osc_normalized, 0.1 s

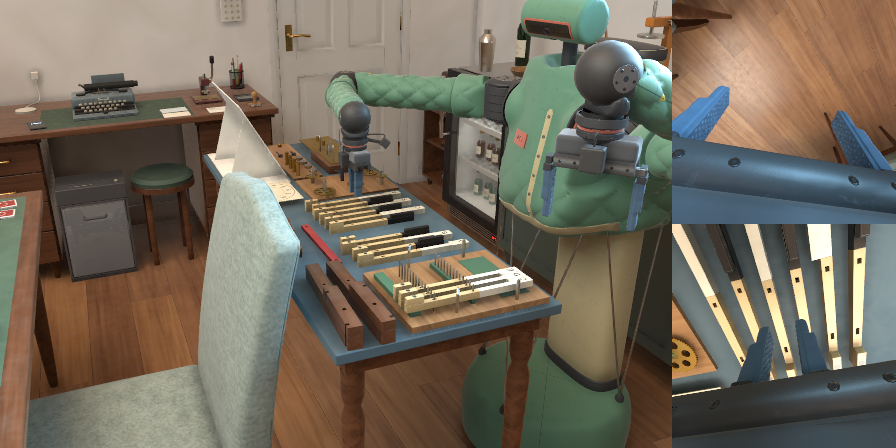R 603 -163 895, 0 1 -100, 0 100 1, 26. L 597 751 1166, 1 0 -100, -64 77 0, 110. Camera 1270 1498 1557, -31 -86 -39, -94 35 -2

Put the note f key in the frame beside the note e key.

[-0.002, -0.007, -0.044, 0.000, 0.000, -0.001, 0.53, 0.004, 0.000, -0.002, 0.000, 0.000, -0.001, -1.00]
